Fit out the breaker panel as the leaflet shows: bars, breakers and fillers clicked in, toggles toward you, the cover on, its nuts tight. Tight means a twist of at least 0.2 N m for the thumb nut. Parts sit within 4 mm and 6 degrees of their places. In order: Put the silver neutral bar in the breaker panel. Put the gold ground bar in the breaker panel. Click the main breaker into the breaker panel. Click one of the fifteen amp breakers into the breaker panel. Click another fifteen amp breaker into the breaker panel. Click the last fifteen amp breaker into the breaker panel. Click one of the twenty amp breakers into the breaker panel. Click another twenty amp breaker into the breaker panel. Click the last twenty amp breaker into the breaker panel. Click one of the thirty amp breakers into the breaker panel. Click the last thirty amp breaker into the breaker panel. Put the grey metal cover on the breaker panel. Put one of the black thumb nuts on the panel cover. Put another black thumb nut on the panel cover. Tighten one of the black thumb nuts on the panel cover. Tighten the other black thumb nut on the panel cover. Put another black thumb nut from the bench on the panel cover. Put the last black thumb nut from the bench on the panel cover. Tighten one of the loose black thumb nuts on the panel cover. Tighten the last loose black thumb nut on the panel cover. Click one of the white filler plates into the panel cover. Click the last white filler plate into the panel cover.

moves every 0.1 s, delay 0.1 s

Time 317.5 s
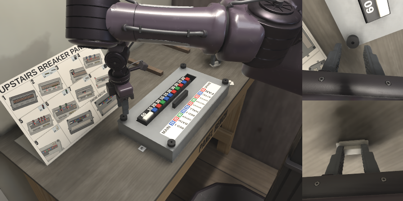C540 R579685538500600500589500545029e637570521 L474658424500600501544500410038e476548361

hold
L500499499
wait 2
R500494499
R500488500
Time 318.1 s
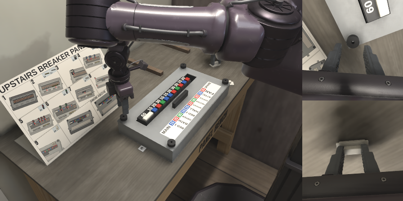C540 R579685538500600500589500545029e637570521 L474658424500600500544500410038e476548361

R499479499500497500500e503491501
R497472496500493500500e504488501
R492469490500483500500
R488470482500471499500
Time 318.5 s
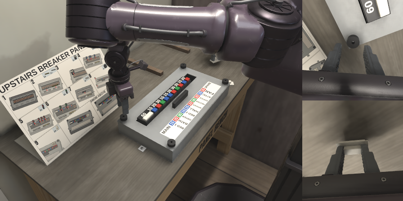C540 R578676538499600500587501549029e639566521 L474658424500600500544500410038e476548361

R479475471500460500500
R471479464500453500500
R469484460500451500500
R471488459500451500500e471502506
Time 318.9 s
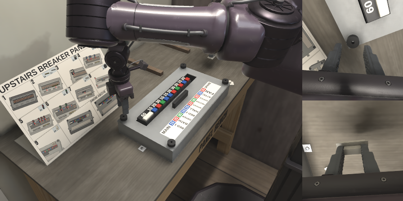C540 R569665527499600500547501588029e637564522 L474658424500600500544500410038e476548361

R471491458500451500500e467502506
R471493458500451500500e462502505
R471496458500451500500
R470498459500453500500
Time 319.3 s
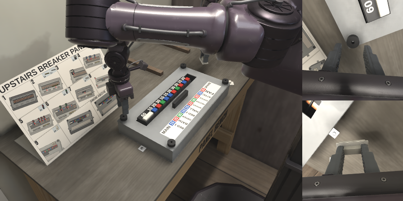C540 R556661509500600499474501596029e623565524 L474658424500600500544500410038e476548361

R471500461500460500500
R474502465500469501500
R479505472500482501500
R485507480500493500500
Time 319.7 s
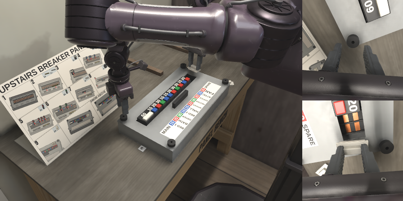C540 R542662491500600499421500561029e603569522 L474658424500600501544500410038e476548361

R492507489
R497506496
R500503499
hold
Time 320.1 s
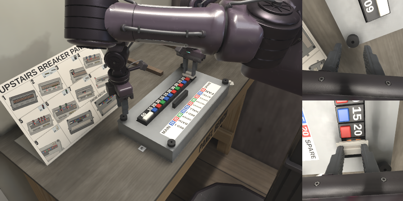C540 R539665486500600499419501559029e599571521 L474658424500600501544500410038e476548361

hold
hold
R499502499502500503500
R497505498505500506500
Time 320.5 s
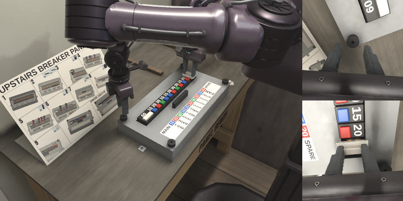C540 R539665487500600500419500559029e599571521 L474658424500600501544500410038e476548361

R498505498505500506500
R498504498504500505500
R499504499502500503500
R501505498
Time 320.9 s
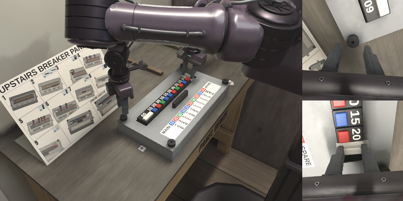C540 R537668486492599506420490559029e600572521 L474658424500600501544500410038e476548361

R502504498
R503501498
R503501499497500496500
R502502499494500492500e486498497
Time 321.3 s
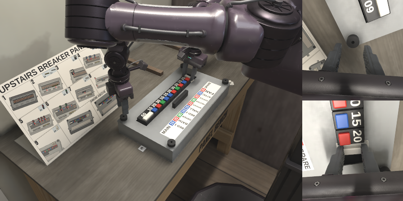C540 R538669486491599506420490559029e601573521 L474658424500600501544500410038e476548361

R501502500495499493500
R501503500
R501504500
R502505501
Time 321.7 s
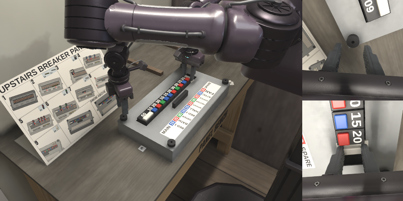C540 R538670486500600500419500559029e597572520 L473658424500600501544500410038e476548361

R502506501
hold
hold
R502503501
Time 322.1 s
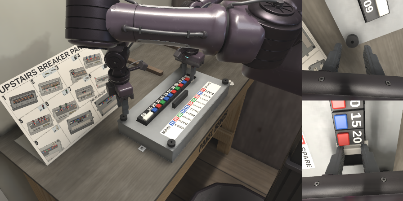C540 R537670486500600500419500559029e597572520 L474658424500600501544500410038e476548361

R502500501
hold
R502499501
hold
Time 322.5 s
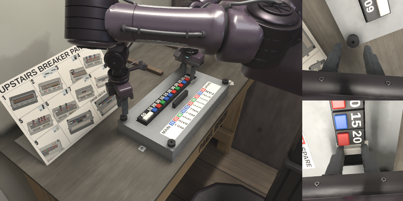C540 R537670486500600500419500559029e597572520 L474658424500600501544500410038e476548361

hold
R502499501500500500514
R502499501500500500513
hold
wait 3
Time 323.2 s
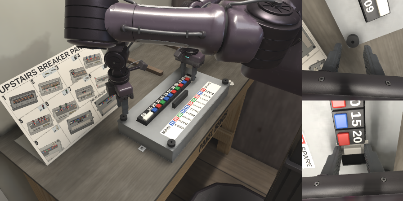C540 R538670486500600499419500559042e597572520 L474658424500600501544500410038e476548361

R500500499
hold
hold
hold
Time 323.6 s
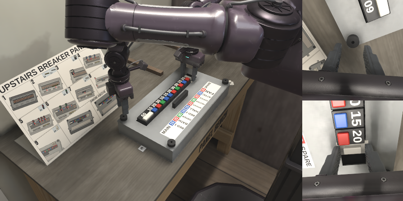C540 R538670486500600499419500559042e597572520 L474658424500600501544500410038e476548361

R501492499
R503485499
R512486501501499500500
R523491503500497500500
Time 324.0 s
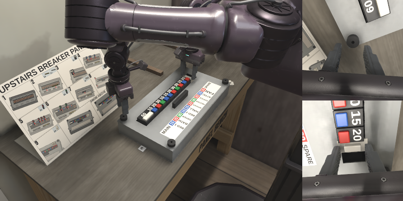C540 R538667486500600500419500559042e598571521 L474658424500600501544500410038e476548361

R537495508500493500500
R547499511500487500504
R553504511500482500500
R555507510500480500500
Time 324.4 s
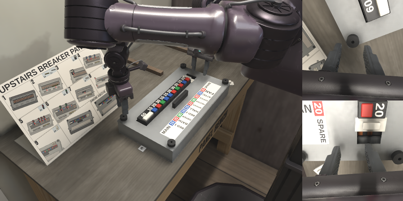C540 R552664489500600500413500549042e612568524 L474658424500600501544500410038e476548361

R555509511500479500500
R554509513500479500500
R545511510500481499500
R533513507500484500500
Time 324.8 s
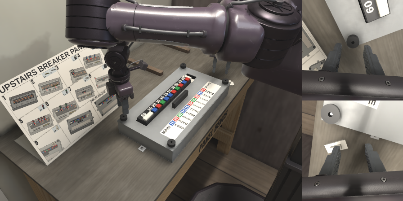C540 R579669495500600500401500517042e641564520 L474658424500600501544500410038e476548361

R519513504500489500500
R509511502501495500500
R503506500
R501501500500500500500
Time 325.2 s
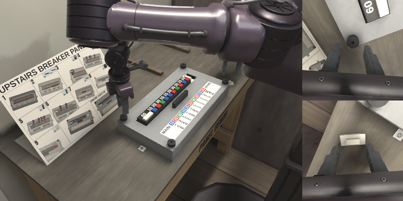C540 R586674497500600500400500503046e645563519 L474658424500600500544500410038e476548361

hold
hold
R500503499
R499508500500501500500
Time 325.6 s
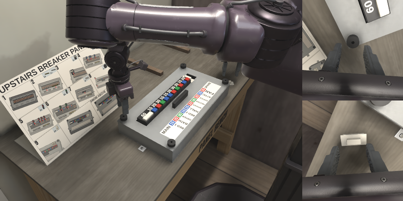C540 R586674497500600500400500503046e646563519 L474658424500600500544500410038e476548361

R498514499e487505504
R498517499500501500500e484506504
R498516499500501500500
R500513499
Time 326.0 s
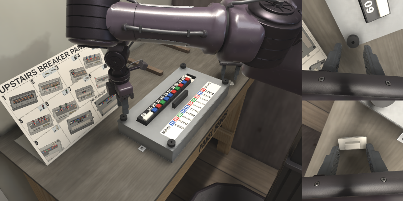C540 R586680498500600500400500504046e642565520 L474658424500600501544500410038e476548361

R502509499
R501505499500500500460
R501503499500500500460
R500501499500500500460
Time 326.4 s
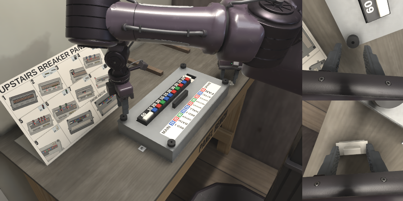C540 R586685498500600499400500505046e639567521 L474658424500600501544500410038e476548361

R500500498
R500499499500500500461
R501500499
hold
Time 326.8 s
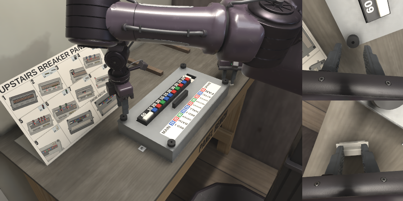C540 R585685497501600499400501505029e639567521 L474658424500600501544500410038e476548361

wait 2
R500494499
R500486499
R499474499501502501500
R497465498501504500500
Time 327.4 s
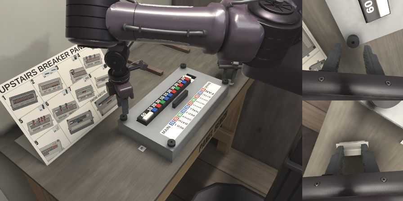C540 R585682498501600499400501505029e640566520 L474658424500600500544500410038e476548361

R490463498500508500500
R480467497500512500500
R469476495500516499500
R461484493500518499500
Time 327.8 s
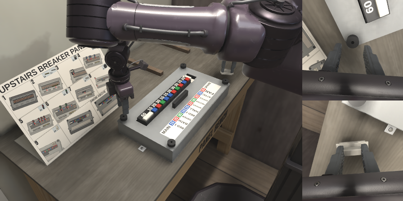C540 R581668497499600500401499517029e643562520 L474658424500600501544500410038e476548361

R455493492500518500500e449506510
R452498491500518500500
R453500491500517500500
R456501491500516500500
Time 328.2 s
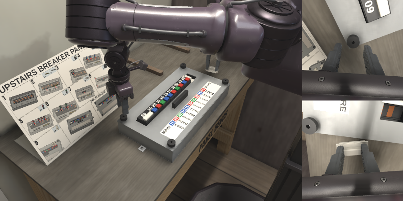C540 R561664494500600500410500543029e622565524 L474658424500600500544500410038e476548361

R462502493500512501500
R470503495500507501500
R480504497
R490505499
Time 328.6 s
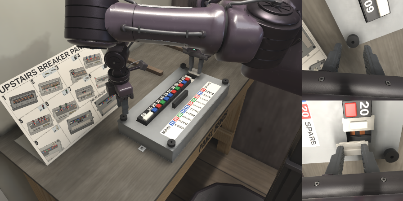C540 R543665491500600499419500559029e604569523 L474658424500600501544500410038e476548361

R497503500
hold
hold
hold
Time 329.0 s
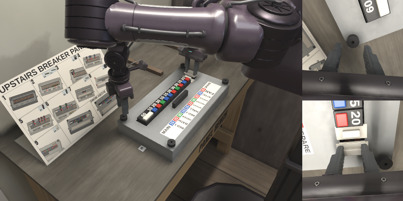C540 R541666491500600499419500559029e603570522 L474658424500600501544500410038e476548361

R500500500503500502500
R499501500504500505500
R500502499504500506500
R501502499504500505500
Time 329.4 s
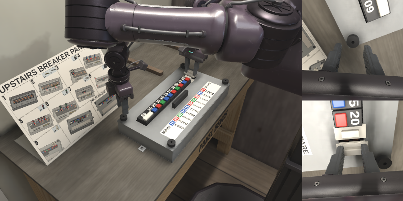C540 R541667491496600503419496559029e604570522 L474658424500600501544500410038e476548361

R501503499
R501504499
R502503497
R504501497
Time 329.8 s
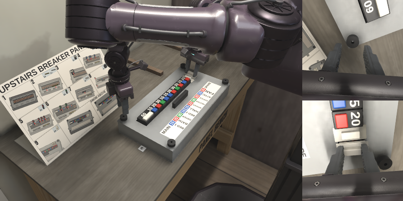C540 R541669491492600506419490558029e605571522 L474658424500600501544500410038e476548361

R503500498497500496500
R501501499494500491500
R501502499495500493500
R500503499
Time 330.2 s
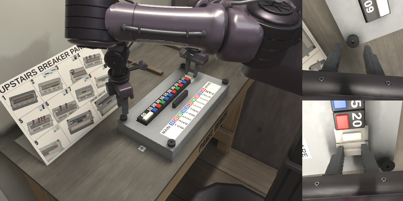C540 R541669491498600502419497559029e603571522 L474658424500600500544500410038e476548361

R501503499
R501503499
R501503499500500500500
hold
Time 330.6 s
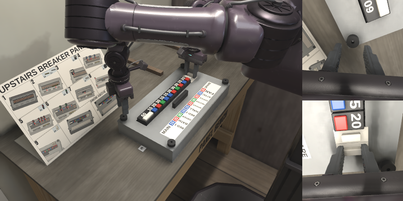C540 R541670491500600500419500559029e602572522 L474658424500600501544500410038e476548361

hold
R501500499
R501498499
hold
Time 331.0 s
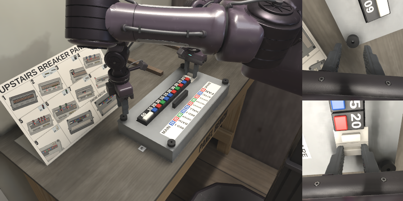C540 R541670491500600499419501559029e602572522 L474658424500600500544500410038e476548361

hold
R501498499500500500514
R501498499500500500513
hold
hold
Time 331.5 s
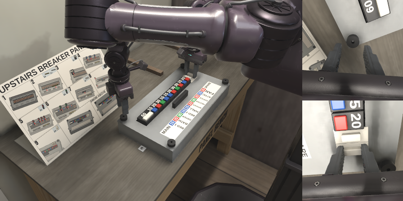C540 R541670491500600499419501559039e602572522 L474658424500600501544500410038e476548361

R501499500
hold
hold
hold
R501492499 L504496497500500500522
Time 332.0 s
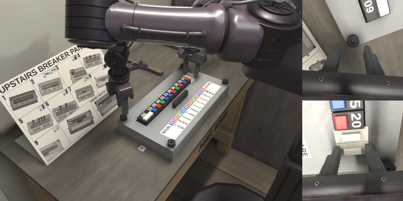C540 R541670491500600499419501559042e602572522 L474658424500600501544500410038e476548361

R502483498 L508491493
R510471496501498500500e504483504 L513482488500501500500
R519462494500495500518e510472506 L518475483
R525457491500490500500e514461507 L522470479500501500500
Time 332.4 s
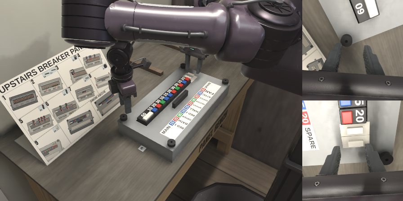C540 R545658490500600500417500556042e606564524 L479651419500600501543500410050e476544355

R528456488500485500500e514458505 L524469478500502500500
R526461488500483500500 L521473481
R520469489500484499500e509468500 L517478486500501500500
R514478493500489499500e504472498 L511484491
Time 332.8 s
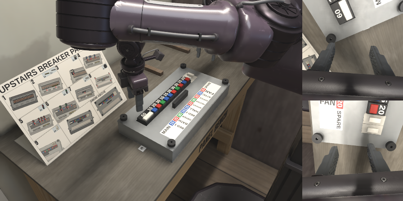C540 R555643485499600500408500538057e612552525 L487640412500600501542501409060e478540347

R508485497500494499500e504483499 L506490493
R504493499e501493499 L503495496
R502498499500500500500
hold
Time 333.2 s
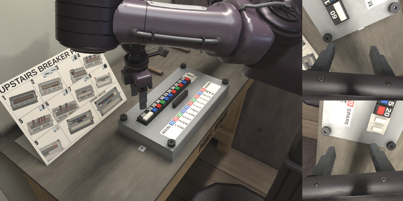C540 R558638484500600500405500531060e614544524 L489637410500600501541501409060e479538342

hold
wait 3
L502500500
hold
hold
